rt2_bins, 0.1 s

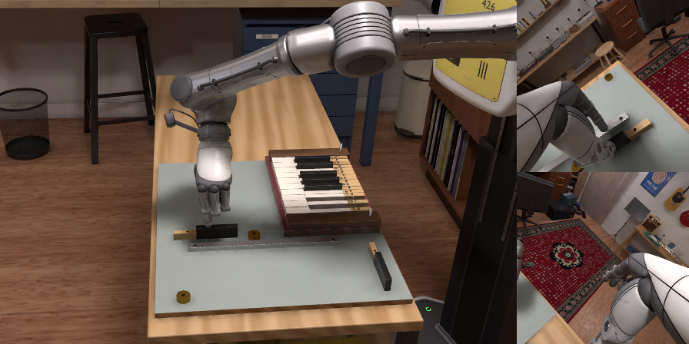R 595 -318 503, 0 0 -100, 100 0 0, 104, tips 9 -10 133, 25 112 135, 7 113 135, -11 113 131. L 706 20 65, 0 0 -100, -26 -96 0, 8, tips 16 -33 134, 17 -68 135, 7 -47 80, -11 -43 71. Camera 1038 1061 810, -33 -79 -51, -93 37 3

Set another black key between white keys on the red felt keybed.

0 128 128 128 128 128 128 0 128 128 128 128 128 128 128 128 128 128 128 128 128 128 124 128 128 129 235 128 128 128 128 128 128 128 128 128 128 128 128
